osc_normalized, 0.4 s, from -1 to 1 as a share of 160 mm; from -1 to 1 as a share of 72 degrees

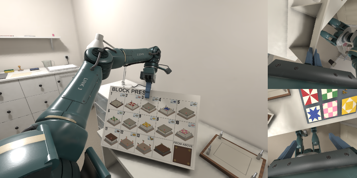R 318 -152 317, 0 0 -100, 0 -100 0, 110. L 468 402 269, -42 -27 -87, -73 -46 50, 3. Base. Head 49 23. Camera 91 70 516, 61 69 -39, 75 -66 0

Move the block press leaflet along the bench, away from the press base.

[0.000, 0.000, 0.000, 0.000, 0.000, 0.000, -1.00, 0.031, 0.125, -0.005, 0.002, 0.002, 0.174, 0.99, 0.000, 0.000, 0.000, 0.000, 0.000]
